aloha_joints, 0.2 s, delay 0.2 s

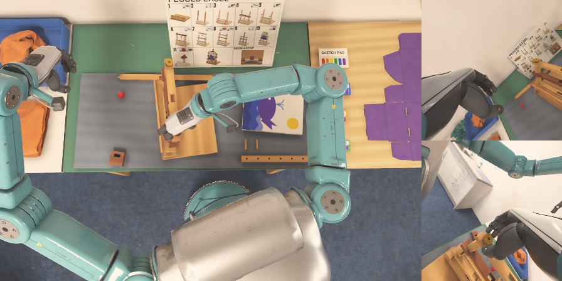R joints 95 31 -74 114 99 -56 -10, 384 34 333, 6 20 -98, -3 98 20, 28, tips 13 25 124, 24 69 126, 6 68 124. L joints 114 37 -62 74 85 -95 13, 560 223 508, 0 0 -100, -91 42 0, 33, tips 15 -23 125, 24 -70 125, 7 -71 126. Torso joints 331. Base. Camera 188 13 1154, 16 -7 -98, -38 -93 0
[1.987, 0.648, -1.085, 1.297, 1.476, -1.654, 0.232, 0.34, 0.015, -0.023, 0.125, 0.024, -0.070, 0.125, 0.007, -0.071, 0.126, 1.658, 0.535, -1.291, 1.985, 1.727, -0.980, -0.167, 0.29, 0.013, 0.025, 0.124, 0.024, 0.069, 0.126, 0.006, 0.068, 0.124, 0.331, 0.000, 0.000, 0.000]

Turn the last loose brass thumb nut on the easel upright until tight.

[1.987, 0.649, -1.085, 1.297, 1.476, -1.654, 0.231, 0.35, 0.016, -0.023, 0.125, 0.024, -0.071, 0.125, 0.007, -0.071, 0.126, 1.608, 0.269, -1.177, 1.551, 2.098, -1.487, -1.189, 0.31, 0.015, 0.026, 0.124, 0.024, 0.069, 0.126, 0.007, 0.069, 0.125, 0.331, 0.000, 0.000, 0.000]
